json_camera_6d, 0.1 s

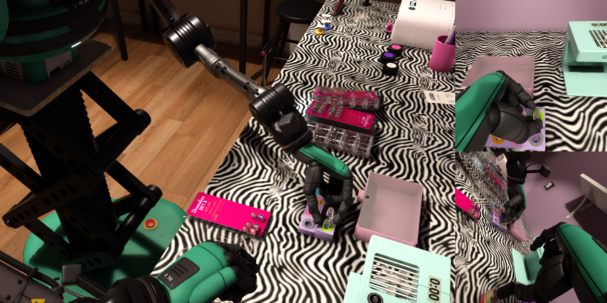R 12 185 548, 57 54 62, 54 -81 22, 40, tips 15 9 125, 15 84 126, 6 43 74, -10 40 66, -22 40 60. L 177 116 737, -2 99 14, -100 -2 2, 8, tips 15 -31 125, 15 -63 125, 7 -43 74, -10 -40 66, -22 -39 59. Camera 614, 0 -75 -66
{"right": {"position": [0.012, 0.185, 0.548], "rotation": [-0.625, -0.210, 0.752, 0.537, -0.814, 0.219], "gripper": 0.040, "thumb": [0.015, 0.009, 0.125], "index": [0.015, 0.084, 0.126], "middle": [0.006, 0.043, 0.074], "ring": [-0.010, 0.040, 0.066], "little": [-0.022, 0.040, 0.060]}, "left": {"position": [0.177, 0.116, 0.737], "rotation": [-0.024, 0.139, -0.990, -0.999, -0.025, 0.021], "gripper": 0.008, "thumb": [0.015, -0.031, 0.125], "index": [0.015, -0.063, 0.125], "middle": [0.007, -0.043, 0.074], "ring": [-0.010, -0.040, 0.066], "little": [-0.022, -0.039, 0.059]}}

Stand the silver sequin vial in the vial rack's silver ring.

{"right": {"position": [0.012, 0.185, 0.548], "rotation": [-0.625, -0.210, 0.752, 0.537, -0.815, 0.219], "gripper": 0.039, "thumb": [0.015, 0.008, 0.124], "index": [0.015, 0.084, 0.126], "middle": [0.006, 0.043, 0.074], "ring": [-0.010, 0.040, 0.066], "little": [-0.021, 0.039, 0.059]}, "left": {"position": [0.176, 0.110, 0.732], "rotation": [-0.024, 0.139, -0.990, -0.999, -0.025, 0.021], "gripper": 0.017, "thumb": [0.015, -0.024, 0.124], "index": [0.015, -0.069, 0.125], "middle": [0.007, -0.044, 0.074], "ring": [-0.010, -0.040, 0.066], "little": [-0.021, -0.039, 0.059]}}
